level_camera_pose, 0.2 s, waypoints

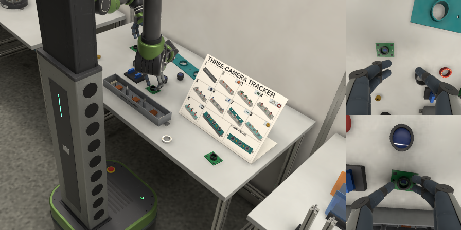R -12 1095 1559, 0 100 0, 82 0 -58, 36, tips 0 -28 145, 12 26 146, -12 26 146. L -96 1019 1887, 0 100 0, 65 0 -76, 50, tips 0 34 146, 12 -33 147, -12 -33 147. Base. Camera 1123, 5 63 77, 100 -8 0
R497774640500600500582500442036t500500500i500500500m500500500 L476755722500600500565500424050t500500500i500500500m500500500 B500500500

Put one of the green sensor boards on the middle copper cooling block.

R497775640500600500582500442029t500504500i500495500m500496500 L476755722501600500565500424051
